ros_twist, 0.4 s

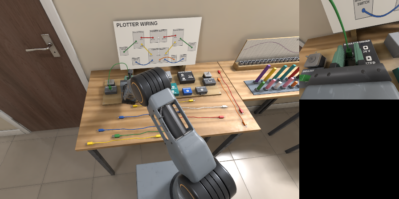R 685 210 68, 98 0 -21, 0 -100 0, 27. Base. Head -7 52. Camera 15 158 692, 62 -7 -78, -11 -99 0

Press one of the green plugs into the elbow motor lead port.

twist: {linear: {x: -0.078, y: 0.001, z: 0.040}, angular: {x: -0.04, y: 0.05, z: 0.04}}
gripper: {position: 0.027}
cmd_vel: {linear: {x: 0.000, y: 0.000}, angular: {z: 0.000}}
head: {pan: 0.00, tilt: 0.00}
